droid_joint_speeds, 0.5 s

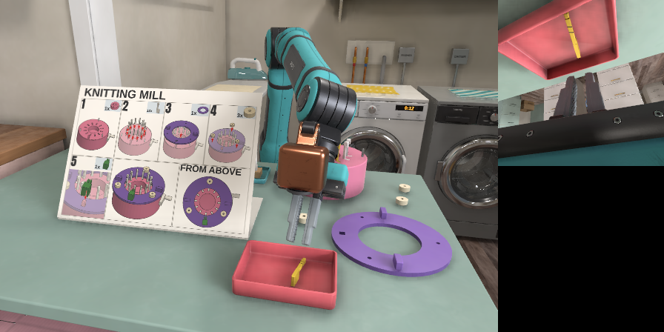R joints -15 22 79 -20 47 34, 975 183 87, 57 -11 -81, 18 98 0, 14. Camera 1497 212 399, -92 -20 -35, -21 98 1

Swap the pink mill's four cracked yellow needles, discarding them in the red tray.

[-0.04, -0.31, 0.26, 0.26, 0.32, -0.20, 0.87]
